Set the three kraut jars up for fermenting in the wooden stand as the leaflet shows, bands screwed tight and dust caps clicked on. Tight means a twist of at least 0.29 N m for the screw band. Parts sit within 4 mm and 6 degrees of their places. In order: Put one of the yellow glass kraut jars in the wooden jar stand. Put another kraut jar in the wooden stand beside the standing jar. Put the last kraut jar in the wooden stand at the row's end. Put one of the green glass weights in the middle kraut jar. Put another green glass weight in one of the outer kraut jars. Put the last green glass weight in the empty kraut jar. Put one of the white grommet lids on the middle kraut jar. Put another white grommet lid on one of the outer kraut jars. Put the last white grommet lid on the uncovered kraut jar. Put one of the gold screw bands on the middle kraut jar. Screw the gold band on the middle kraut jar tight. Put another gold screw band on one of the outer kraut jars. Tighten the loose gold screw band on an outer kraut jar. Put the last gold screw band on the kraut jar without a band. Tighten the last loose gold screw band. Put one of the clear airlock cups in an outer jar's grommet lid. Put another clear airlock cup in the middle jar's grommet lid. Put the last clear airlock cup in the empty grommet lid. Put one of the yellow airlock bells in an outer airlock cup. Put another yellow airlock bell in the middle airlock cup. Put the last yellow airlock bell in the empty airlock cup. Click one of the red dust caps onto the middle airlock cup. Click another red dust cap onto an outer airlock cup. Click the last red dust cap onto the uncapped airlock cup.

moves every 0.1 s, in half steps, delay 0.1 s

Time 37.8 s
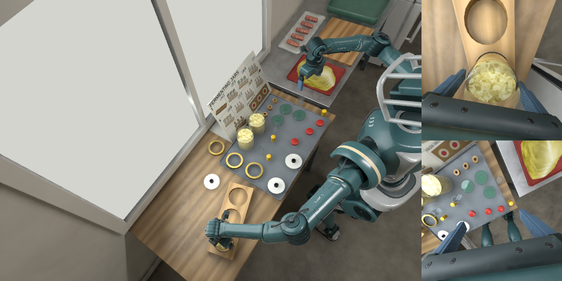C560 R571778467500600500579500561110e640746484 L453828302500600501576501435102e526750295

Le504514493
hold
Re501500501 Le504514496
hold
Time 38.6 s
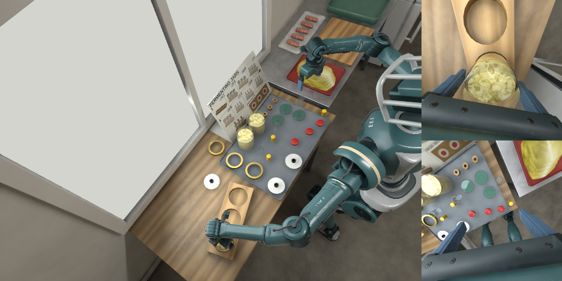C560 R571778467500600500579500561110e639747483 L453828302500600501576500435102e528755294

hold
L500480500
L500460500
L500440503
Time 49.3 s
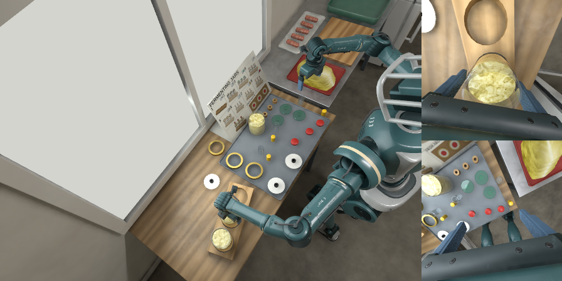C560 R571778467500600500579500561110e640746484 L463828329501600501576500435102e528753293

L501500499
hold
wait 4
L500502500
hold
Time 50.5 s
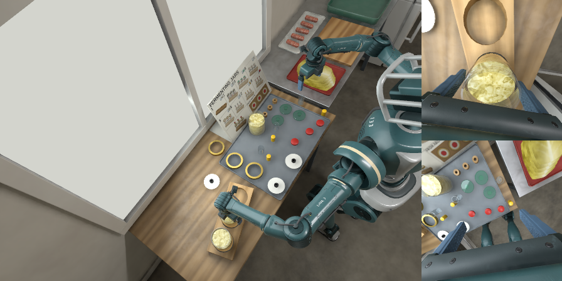C560 R571778467500600500579500561110e640746484 L463828328501600501576500435102e528753293

L499438504
L501430511500500500504
L501436541
L498448574
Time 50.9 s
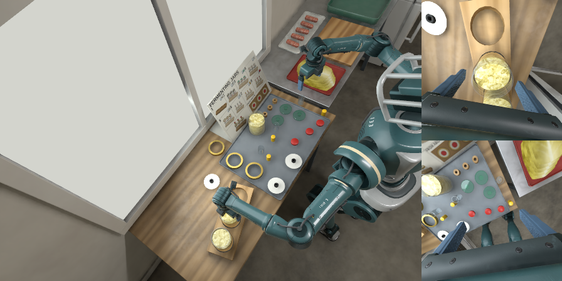C560 R571778467500600500579500561110e640746484 L463815330500600501576500435106e529752292

L500464599
L503474607
L506484610
L512488613
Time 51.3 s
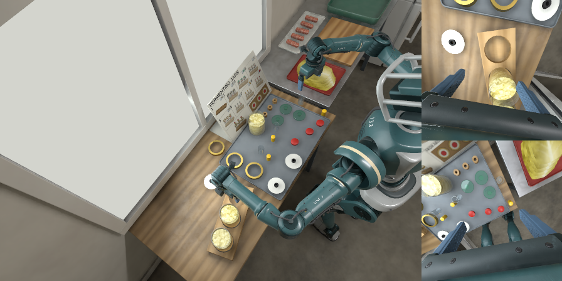C560 R571778467500600500579500561110e640746484 L464808351501600501576500435106e523754300

L516494614
L517496612
L522498611e465502568
L526498609e470496570
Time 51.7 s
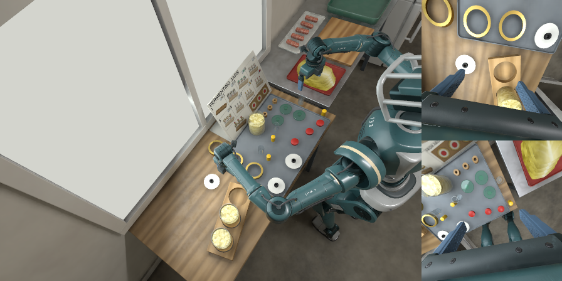C560 R571778467500600500579500561110e640746484 L467806375501600501576500435106e515756313

L529500609e476500572
L531504606500500500504
L536506607
L540506605
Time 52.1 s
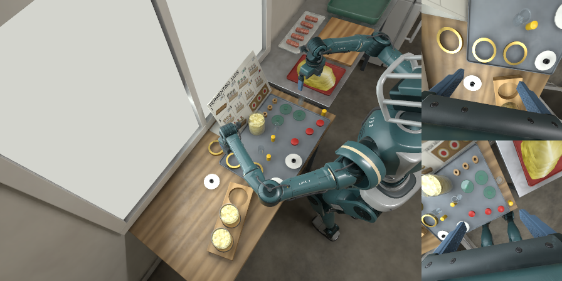C560 R571778467500600500579500561110e640746484 L473807397501600500576500435110e509756329

L544506604
L547506604
L548506602
L552506601
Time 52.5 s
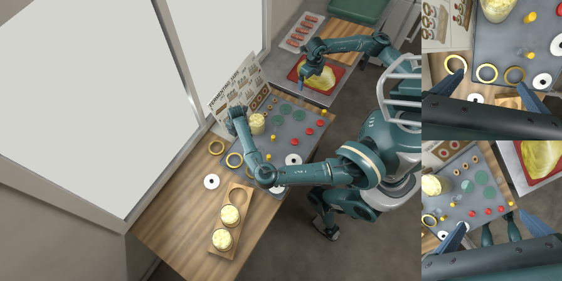C560 R571778467500600500579500561110e640746484 L483808420501600500576500435110e507758346

L556508596
L559512593
L559516587
L557518581
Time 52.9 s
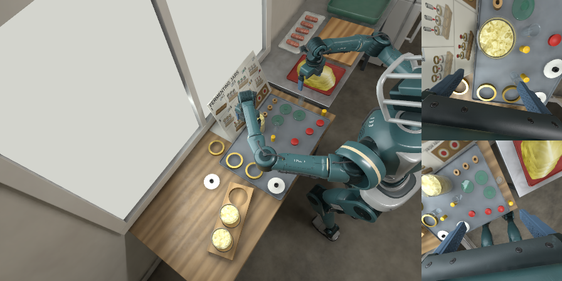C560 R571778467500600500579500561110e640746484 L495810440501600500576500435110e509759364

L546520563
L532520542
L517516523
L506512511
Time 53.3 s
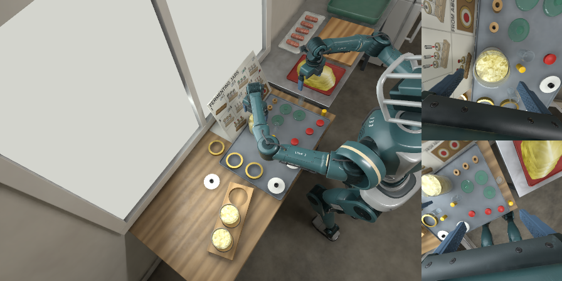C560 R571778467500600500579500561110e640746484 L504814452501600500576500435110e514761377

L502506504
hold
L500500500
hold
L500502500
L500512500
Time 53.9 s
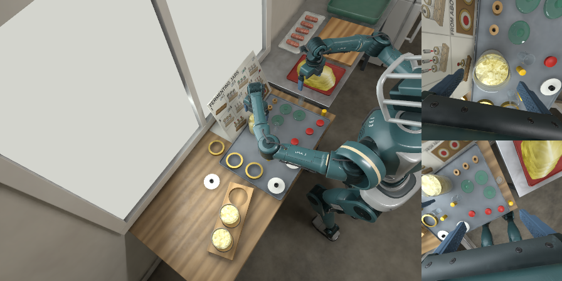C560 R571778467500600500579500561110e640746484 L504815452501600501576500435110e514761378

L500524500
L500538500
L501548499
L500548500
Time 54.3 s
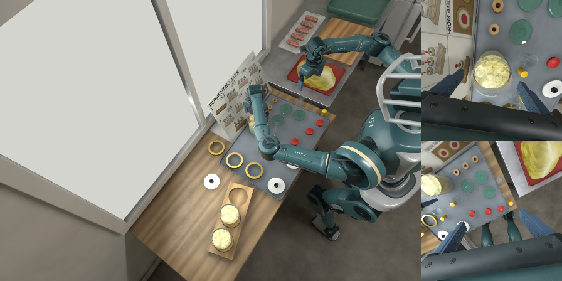C560 R571778467500600500579500561110e640746484 L504820452501600501576500435110e515764378

L500544500
L499532501
L500522500500500500472
L500510500
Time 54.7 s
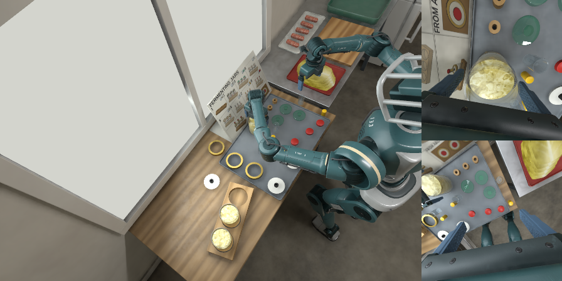C560 R571778467500600500579500561110e640746484 L504829452501600501576500435110e516768379

L501506499
hold
L500502500
hold
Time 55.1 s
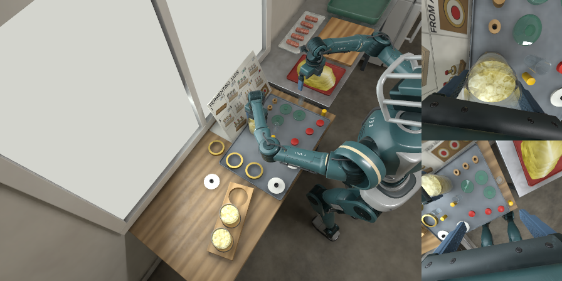C560 R571778467500600500579500561110e640746484 L504830452501600501576500435091e516768379

hold
L500482500
L498460496
L493424483
L487398464
L478404437
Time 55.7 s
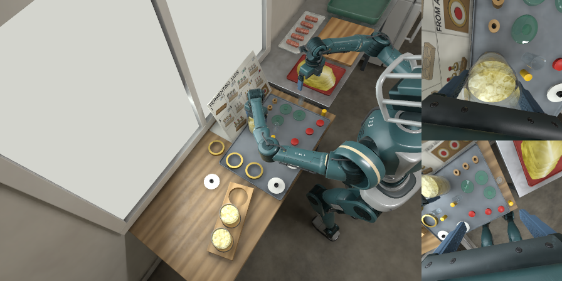C560 R571778468500600500579500561110e640746484 L504824451501600500576500435091e514765377

L473426419
L468450401e475474405
L466462394e482480398
L467478390e490490391
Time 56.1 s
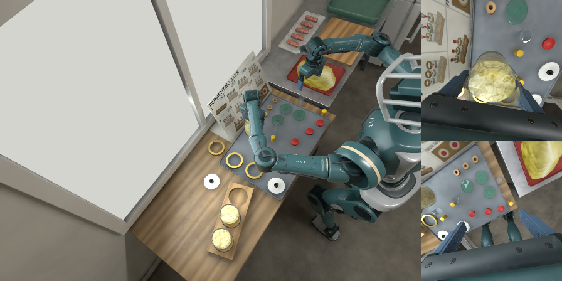C560 R571778467500600500579500561110e640746484 L498809435501600501576500435091e509759361

L467488390e497494395
L467498390e504494396
L466502391
L467506393
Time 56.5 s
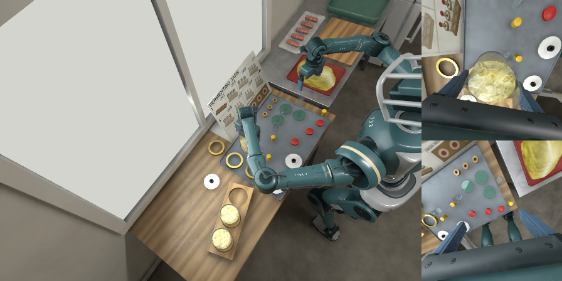C560 R571778467500600500579500561110e640746484 L491807412501600501576500435091e508757339

L469508391
L469510391
L466510391
L466512391
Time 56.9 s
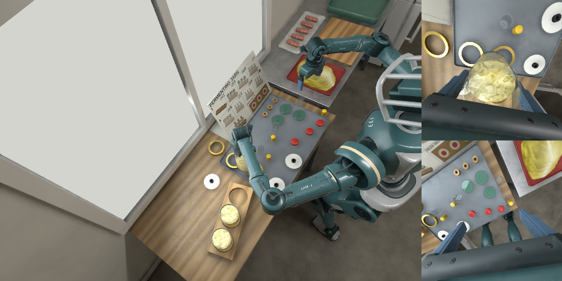C560 R571778467500600500579500561110e640746484 L484810389501600501576500435091e512757319

L467514393
L468516398
L469516405
L476514428
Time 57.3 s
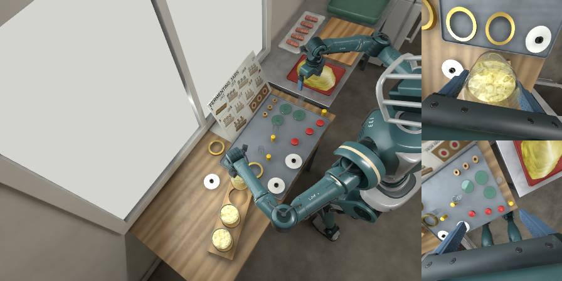C560 R571778467500600500579500561110e640746484 L477814367501600501576500435091e520755304

L484512448
L493510472
L496508486
L498500496
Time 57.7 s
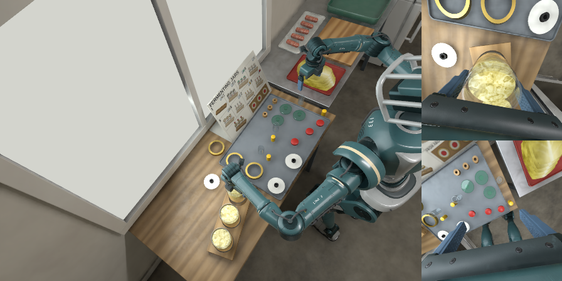C560 R571778467500600500579500561110e640746484 L473818355501600501576500435091e523754299

hold
hold
L501494501
hold
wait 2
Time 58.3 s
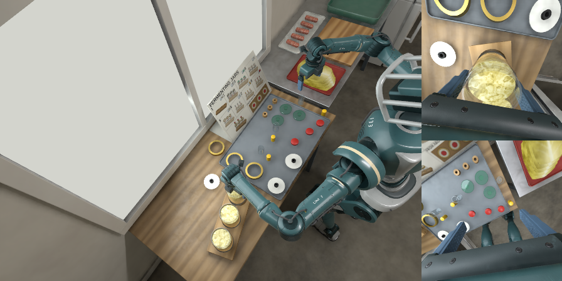C560 R571778467500600500579500561110e639746484 L472819354501600501576500435091e523754299

L501494501
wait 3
L503496500
L503500500
L503504500
L500506500
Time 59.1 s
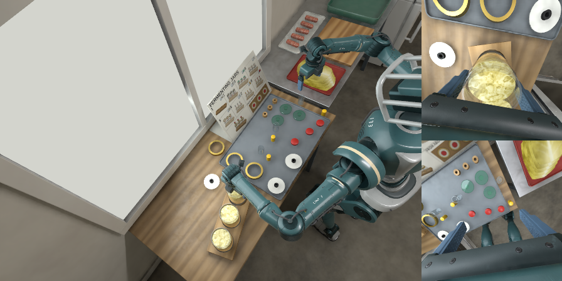C560 R571778467500600500579500561110e639746484 L473820354501600501576500435091e523754299

L500506500
L501504501
L501504501
L501504501
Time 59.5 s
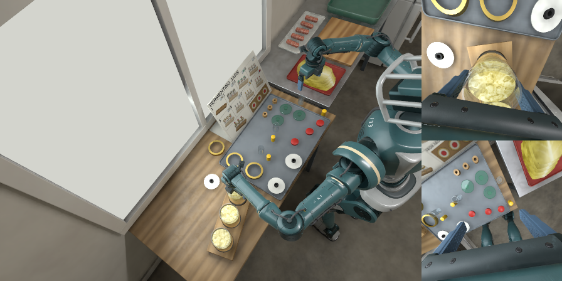C560 R571778467500600500579500561110e639746484 L473822354501600501576500435091e523754299

L501504499
L503504500
L503506500
L501506501
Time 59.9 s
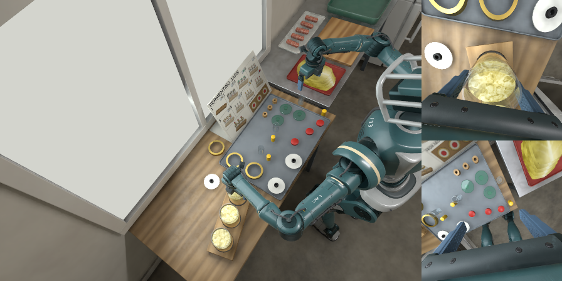C560 R571778467500600500579500561110e639746484 L473825354501600501576500435091e523755299

L500506500
L500504500
L501504499
L501502501
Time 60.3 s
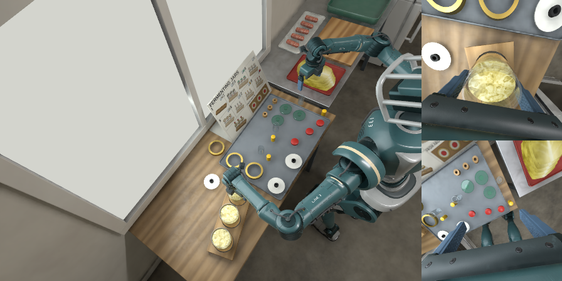C560 R571778467500600500579500561110e639746484 L473827354501600501576500435091e523755299

L501502501
hold
hold
hold
L500502500501500501514
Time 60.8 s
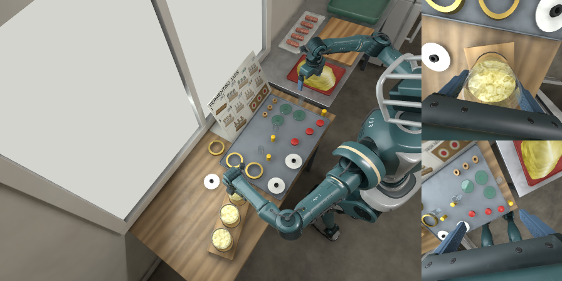C560 R571778467500600500579500561110e640746484 L473828355501600501576500435091e523755300

L500500500501500501511
L501500499
hold
hold
hold
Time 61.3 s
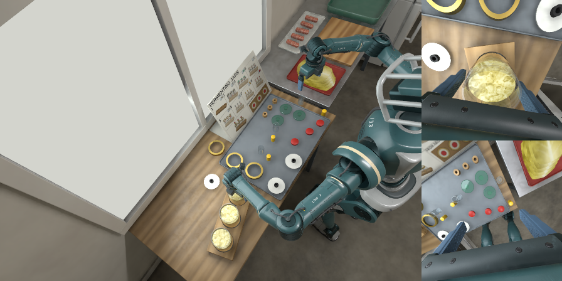C560 R571778467500600500579500561110e640746484 L473828355500600501576501435102e523755299

hold
hold
L499500499
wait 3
R517502508e520492510 L500482500
R539504516500502500500e546480520 L500460500
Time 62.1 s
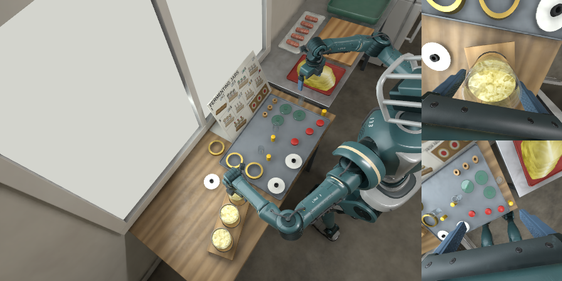C560 R571778467500600500579500561110e640746484 L473828354500600501576501435102e523755299

R569504527500504500500e577466528 L502440504
R590506535500506500500e599464530 L503434511
R601506540500508500500e609480528 L506440541
R606510541499508499500e613504524 L515456573499500499503
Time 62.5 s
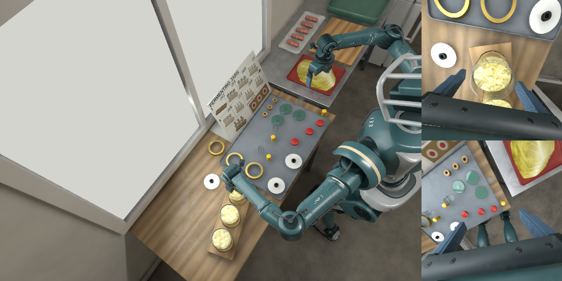C560 R584779472500600501581500559110e654741489 L473817355500600502576501435102e524754298

R607510542499508499500 L522476598
R607510542499506499500 L526490606500500500489
R607508542500506500500 L529500609
R607510542500508500500 L533506607500500500478e464508573
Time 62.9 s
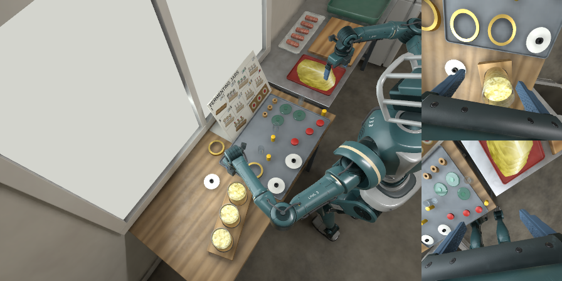C560 R607781481499600500584501554110e678743492 L477811374500600501576500435105e517756309

R606508544500508500500 L537510606
R604508543500508497500 L541512604500500500487
R601508540500506497500 L545518600
R595508537500506497500 L546520598501500501490
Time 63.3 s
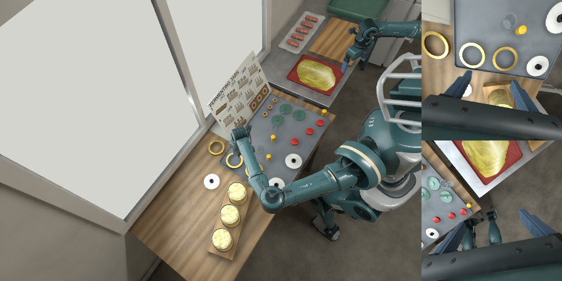C560 R629783490499600500587501550110e701747489 L485813396501600501576500435075e510758325

R575508530500506500500 L549520598
R552506523 L552520598500500500490
R533504514 L555522598e496506591
R519502509e516496491 L558522595500500500491e502506588
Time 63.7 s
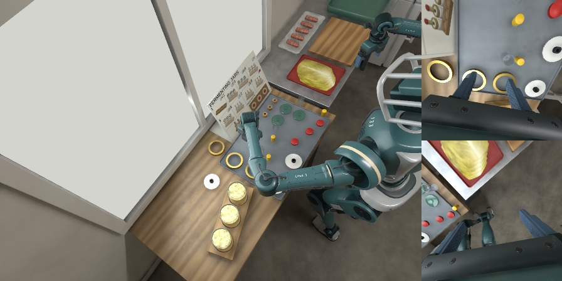C560 R645785496499600500589501546110e716750482 L495817417500600501576500435056e508761343

R510500504 L560520592
L564520587
L568522586
L571522583
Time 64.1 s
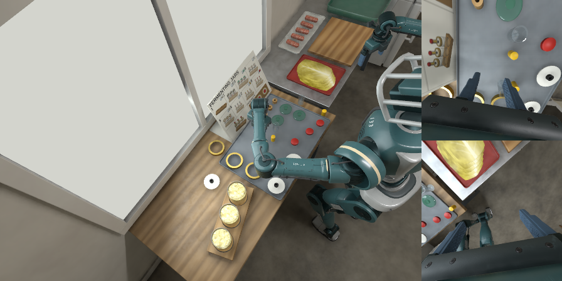C560 R648785497499600500589500546110e718749481 L508822436500600500576500435047e509763362

L575522581
L577522579503500500503
L572530573
L563540562
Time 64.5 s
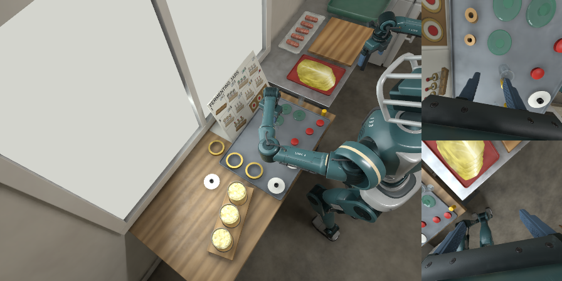C560 R648785497499600500589500546110e718749481 L524826453500600501576500435047e516767380

L543544542
L522540523500500500503
L509532508500500500495
L503522503
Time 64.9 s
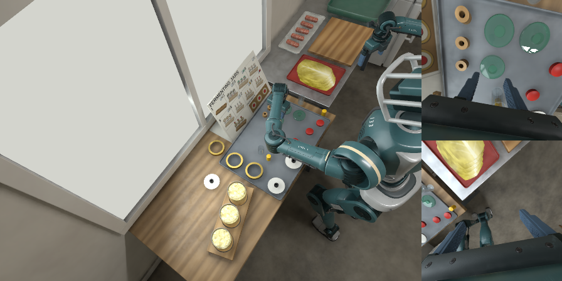C560 R648785497499600500589500546110e718749481 L534835463500600501576500435050e523771390

hold
hold
L500500500
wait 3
L500512500
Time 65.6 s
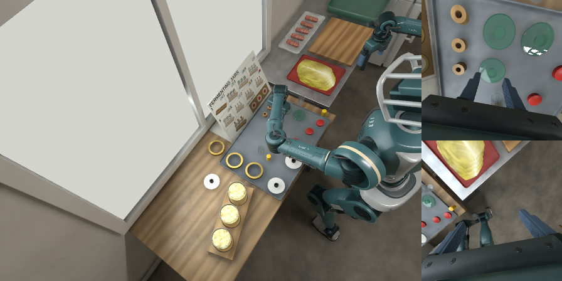C560 R648785497499600500589500546110e718749481 L534838463500600501576500435045e523773390

L500524500
L501534499
L501532501
L500526500
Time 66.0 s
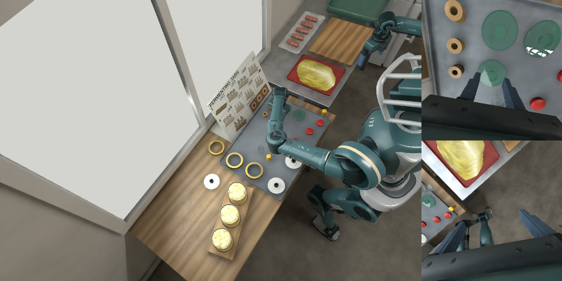C560 R648785497499600500589500546110e718749481 L534843463500600501576500435045e524775390

L500518500500500500471
L500512500
L500508500
hold
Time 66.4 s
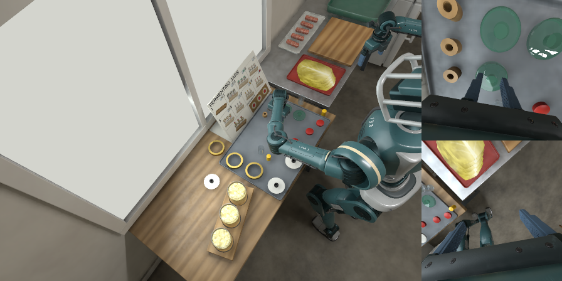C560 R648785497499600500589500546110e718749481 L534846463500600501576500435031e525777391

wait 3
L500500500500500500493
hold
hold
L500480500
L499458499
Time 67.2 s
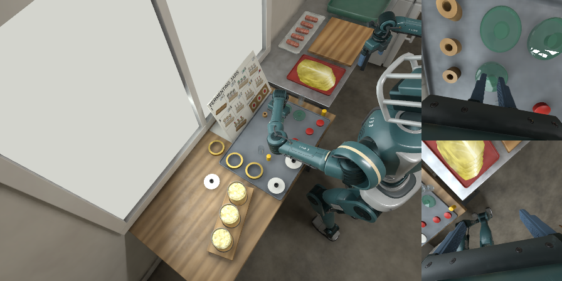C560 R648785497499600500589500546110e718749481 L534847463500600501576500435023e525777391

L496426496
L495408488
L487400472
L478412456
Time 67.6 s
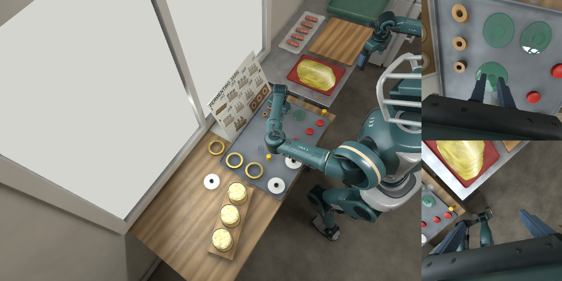C560 R648785497499600500589500546110e718749481 L534833462500600501576501435023e522770389

L464438435
L455464419
L448478408
L448482402
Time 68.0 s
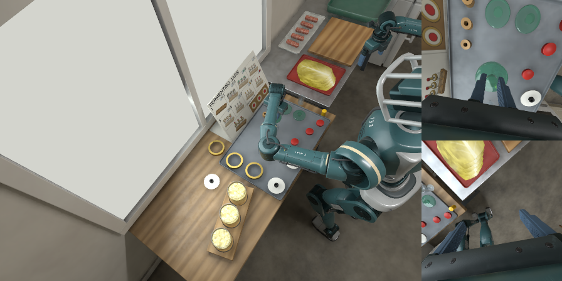C560 R648785497499600500589500546110e718749481 L527819449500600501576501435023e514764376

L449484401
L449486401
L447486401
L447484401
